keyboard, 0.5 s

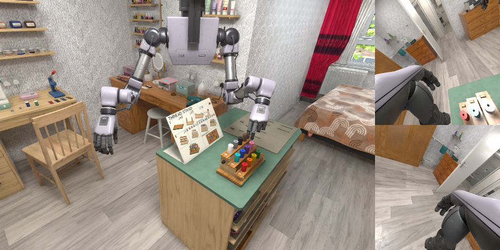R -319 502 687, 0 100 0, -1 0 -100, 62, tips 15 8 125, 24 85 125, 5 85 125, -14 85 122, -36 86 109. L 310 478 776, -2 100 -1, 40 2 92, 62, tips 15 -8 125, 24 -85 125, 5 -86 125, -11 -40 66, -27 -37 59. Base. Camera 1510, 1 49 87, 100 -2 0

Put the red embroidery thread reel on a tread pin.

esc
